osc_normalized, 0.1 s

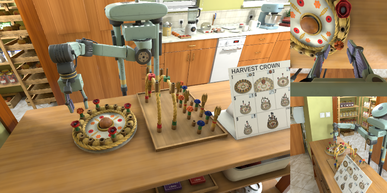R 608 -383 109, 0 0 -100, 0 -100 0, 51. Base. Camera 1245 -202 522, -82 17 -54, 23 97 -4

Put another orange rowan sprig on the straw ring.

[-0.038, 0.074, 0.071, 0.000, 0.000, 0.000, 0.16, 0.000, 0.000, 0.000]
